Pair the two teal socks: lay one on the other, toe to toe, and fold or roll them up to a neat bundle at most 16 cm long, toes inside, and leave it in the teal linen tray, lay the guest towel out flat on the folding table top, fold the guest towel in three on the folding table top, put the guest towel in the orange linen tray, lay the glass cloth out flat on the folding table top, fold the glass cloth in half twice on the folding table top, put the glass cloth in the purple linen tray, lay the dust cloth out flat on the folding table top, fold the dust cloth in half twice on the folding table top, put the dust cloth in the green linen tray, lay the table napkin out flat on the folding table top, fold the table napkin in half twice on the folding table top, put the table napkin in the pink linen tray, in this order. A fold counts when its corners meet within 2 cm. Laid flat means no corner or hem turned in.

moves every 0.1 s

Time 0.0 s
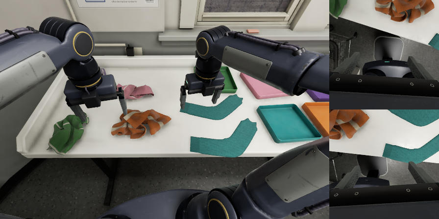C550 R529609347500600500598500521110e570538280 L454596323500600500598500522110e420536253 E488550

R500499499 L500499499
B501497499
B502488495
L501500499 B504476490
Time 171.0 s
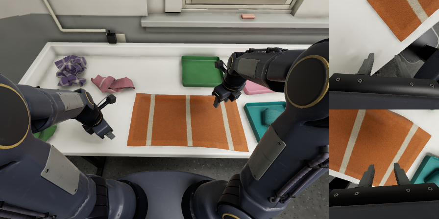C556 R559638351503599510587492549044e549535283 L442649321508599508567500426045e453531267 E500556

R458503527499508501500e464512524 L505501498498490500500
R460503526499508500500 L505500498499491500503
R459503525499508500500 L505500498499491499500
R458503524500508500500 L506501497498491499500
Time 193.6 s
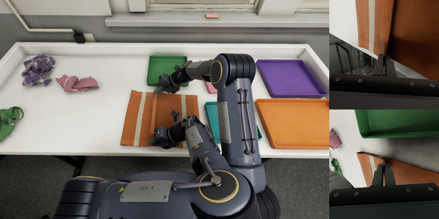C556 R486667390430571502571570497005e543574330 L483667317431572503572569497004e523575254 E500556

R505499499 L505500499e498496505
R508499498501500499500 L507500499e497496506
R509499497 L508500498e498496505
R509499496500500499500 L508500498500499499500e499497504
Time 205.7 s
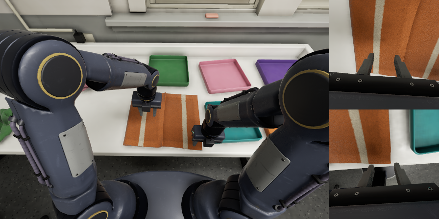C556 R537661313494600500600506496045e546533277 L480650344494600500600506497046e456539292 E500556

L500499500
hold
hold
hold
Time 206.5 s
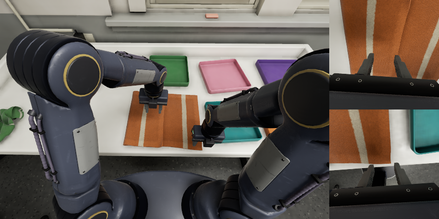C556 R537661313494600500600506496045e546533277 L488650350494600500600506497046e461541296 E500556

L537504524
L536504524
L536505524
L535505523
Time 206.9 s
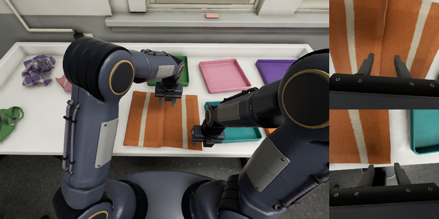C556 R537661313494600500600506496045e546533277 L503653360494600500600506497046e472549304 E500556

L536506523500501500500
L535507524
L534508524
L534508524
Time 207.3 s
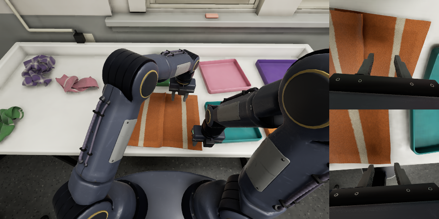C556 R537661313494600500600506496045e546533277 L518656370493600499600507496046e482560311 E500556

L535509525
L533510524
L534512525
L533512524
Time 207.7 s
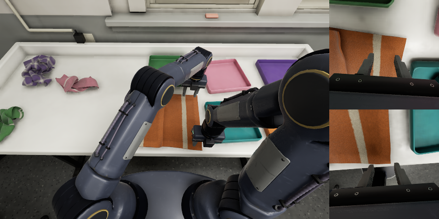C556 R537661313494600500600506496045e546533277 L532660381493600499600507496046e491578319 E500556

L526509519
L518506513
L509502506
L502500502
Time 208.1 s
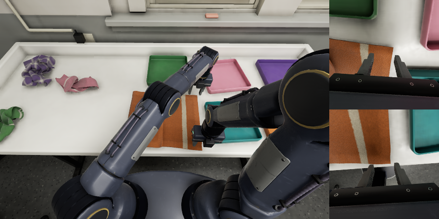C556 R537661313494600500600506496045e546533277 L539663385493600500600506496046e497595322 E500556

hold
hold
R499503499 L500502499
R498507499 L500506499
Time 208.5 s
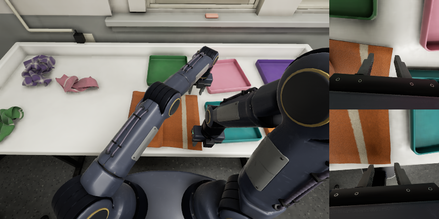C556 R537662313494600500600506496045e546533278 L539664386494600500600506496046e497596323 E500556

R497512499 L500510499501499500500
R497514499 L500511500
R498516499 L501512499
R499515499 L500513499
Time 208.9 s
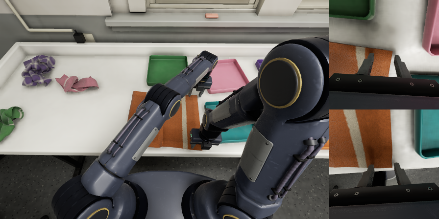C556 R536668313494600500600506496045e543536285 L539668386493600500600507497046e497598323 E500556

R500512499 L499510499
R499508499 L499507499
hold
R499500499
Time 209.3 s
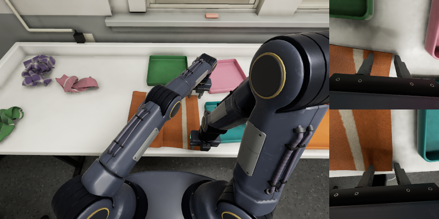C556 R536671313494600500600506496045e543538290 L539672386494600501600506497046e498600323 E500556

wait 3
R499500499 L499500499
R499501499 L499501499
R500502499 L499502499
L499503499
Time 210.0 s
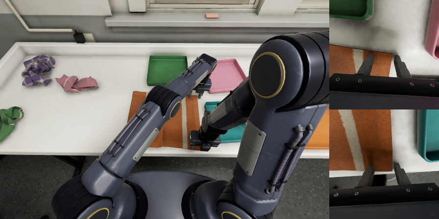C556 R536672313494600500600506496046e543538291 L539672386494600501600506497046e498600323 E500556

R499501499
hold
hold
R499501499499500500495 L498502499500500500494
R498501499 L497502499
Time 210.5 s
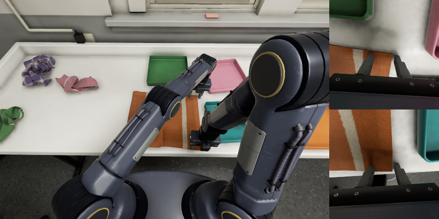C556 R536672313493600500600507496046e543538291 L539672386494600501600506497046e497600323 E500556

R496501499500500501492 L496502499500500501492
R495501499500500501492 L495502499500500501494
R496501499500500501492 L495502499500500501492
R496501499500500501500 L495502499500500502500
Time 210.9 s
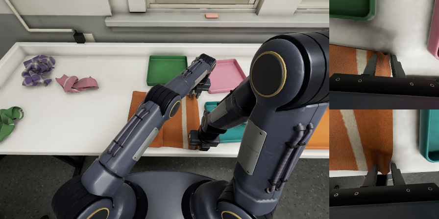C556 R535672313492600500600508496030e543538291 L538672386493600501600507497030e497599323 E500556

R496500499500500502494 L496502499500501502493
R496501499500500502500 L496502499500501502500
R496501499500500502494 L495502499500500502494
R495500499500500503500 L495502499500500503500
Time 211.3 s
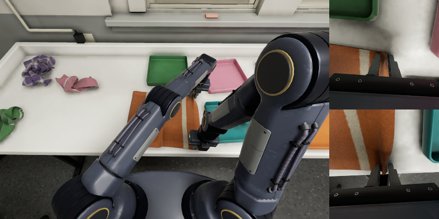C556 R534672313489599500599511496017e546538292 L537672386490599501599510496017e498600323 E500556

R495501499500500504495 L495502499500500504495
R496501499500500504500 L495502499500500504500
R497500499500500502496 L496502499500500503496
R495501499500500501500 L495502499
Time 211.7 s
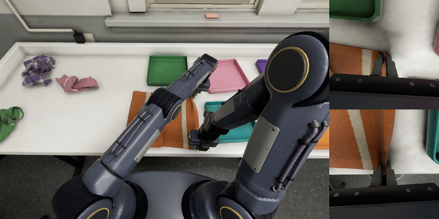C556 R532672313485599500599515496009e550539293 L536672386485599501599515496008e498604323 E500556

R495501499500500500497 L495502499500500500497
hold
hold
L498502498
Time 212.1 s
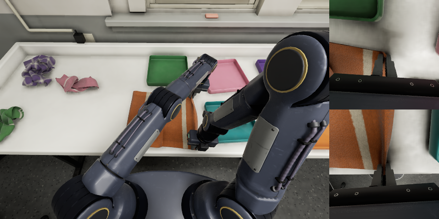C556 R532672313484599500599516496006e550539293 L535672386485599501599515496005e498602323 E500556

R499501499500500500497 L498503498500500500497
hold
L498502498
hold
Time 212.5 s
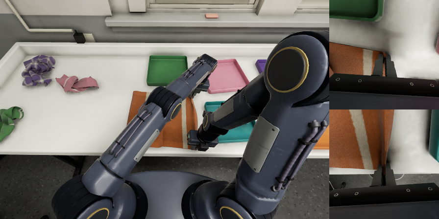C556 R531672313484599500599516496006e550539293 L535672386485599501599515497005e498601323 E500556

hold
hold
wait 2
R498496500500500499500 L498498499499500499500
R497491500500500497500 L497493499499500497500
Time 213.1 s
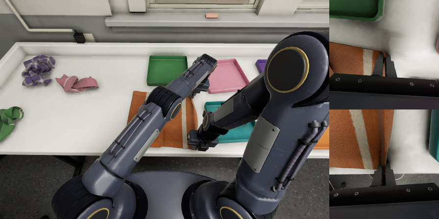C556 R531671313484599500599516496005e550538292 L535671386485599501599515496005e498601323 E500556

R496486499500500495500 L496486499500500495500
R495482498500500494500 L495481498500500494500
R494481499501500492500 L494480498500500493500
R493481500500500491500 L493480499500499491500
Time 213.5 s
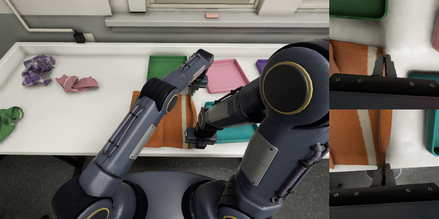C556 R530665313492600500600508496005e542535281 L533665386492600500600508496004e494590323 E500556

R491481499500500490500 L491480500499500490500
R490482499500500491500 L490482500499500491500
R491486500500500492500 L490485500500500493500
R493490500499500495500 L493490499500500495500
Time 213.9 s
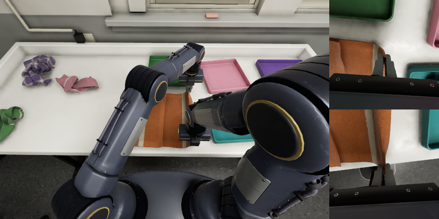C556 R526658313505600500600495496005e533533271 L530658386505600500600495497004e486579323 E500556

L496495499500500497500
R499498499500499499500
L500499499
hold
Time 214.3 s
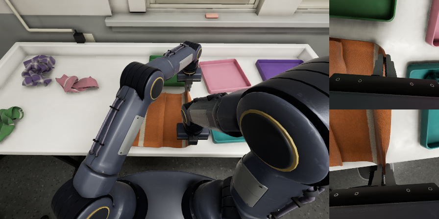C556 R526656313507600500600493497005e532533270 L529657386507600500600493497004e484577322 E500556

hold
B500502500
B501510500
R499500499 B501522500
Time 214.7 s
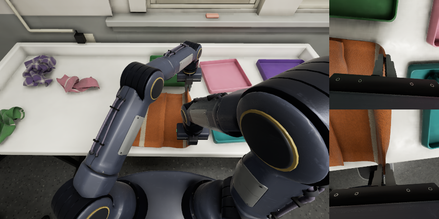C556 R525656313506600500600494497005e532533270 L528657386507600500600493497004e484577322 E500556

B502535500
B503547501
B503556501
B503562500
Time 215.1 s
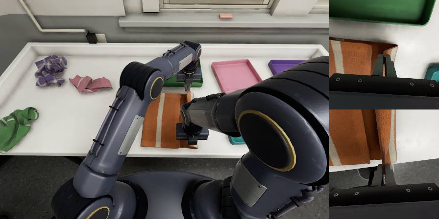C556 R525657313507600500600493497005e534533270 L528657386507600499600493497004e487577322 E500556

B504565500
B504564501
B504562501
B503555501
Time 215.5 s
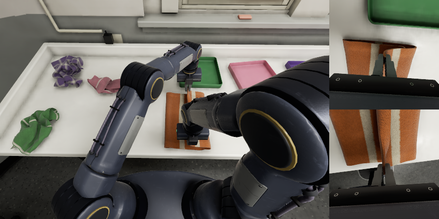C556 R526656313507600500600493497005e535533270 L529657386507600500600493497004e488577322 E500556

B503546500
B502534500
B501521500
hold
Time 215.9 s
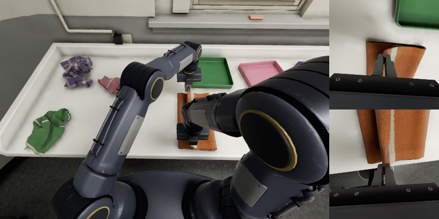C556 R526656313507600500600493497005e532533270 L529657386507600499600493497004e485577322 E500556

hold
hold
hold
hold
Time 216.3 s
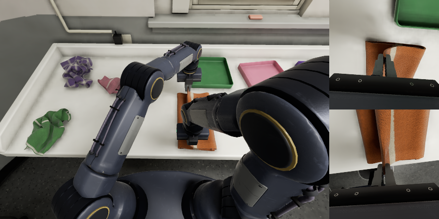C556 R526656313507600500600493497005e531533270 L529657386507600500600493497004e484577322 E500556

R498501499500500497500 L498501499500500497500
R497503499500500494500 L498502499500500494500
R496504500500500491500 L496504500500500491500
R495506500500500489500 L496506500500500489500
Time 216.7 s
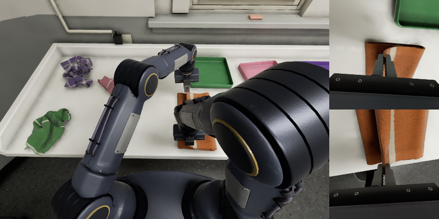C556 R525658313516599500599484497005e525535270 L528659386516599500599484497004e481575323 E500556

R495507500500501489500 L495506500500500488500
R495507500500501489500 L496506500500500488500
R495506500500500488500 L496506501500500488500
R495507500499500488500 L497507500499501488500
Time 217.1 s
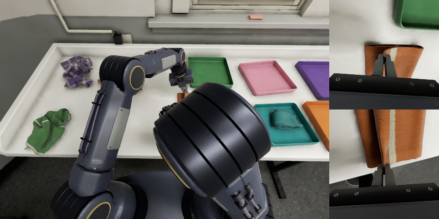C556 R523661314532595499595468496005e510541269 L526662387532595499595468497004e472573326 E500556

R495507500499500488500 L496506500499500487500
R495507501500500488500 L496506501500500488500
R495506500500500488500 L496506501500500488500
R496506500500500488500 L496505500499500488500
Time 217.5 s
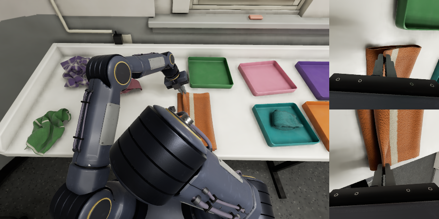C556 R521664314548588498588452496005e498549267 L525665387547588499588453497004e463575329 E500556

R497507500499500488500 L496506500499500487500
R497507500499500489500 L497506501500500488500
R497505500500500491500 L497505500500500491500
R498503500500500493500 L498503499500500493500
